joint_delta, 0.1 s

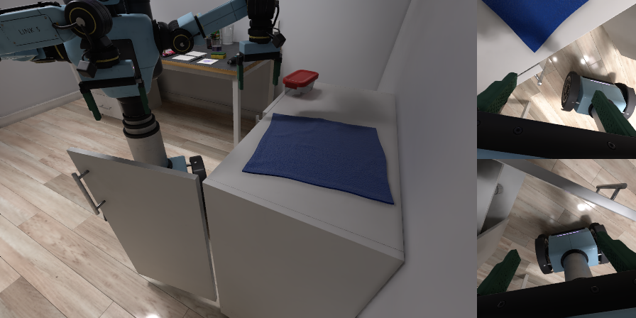R joints 100 7 -85 86 100 -97 80, 420 34 894, 0 0 -100, 0 -100 0, 110. L joints -14 112 20 108 111 -87 25, 366 439 909, 2 1 -100, 2 -100 -1, 108. Torso joints 98. Camera 1031 168 1155, -76 23 -61, 29 96 -1

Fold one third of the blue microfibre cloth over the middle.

L548467471544431519582480
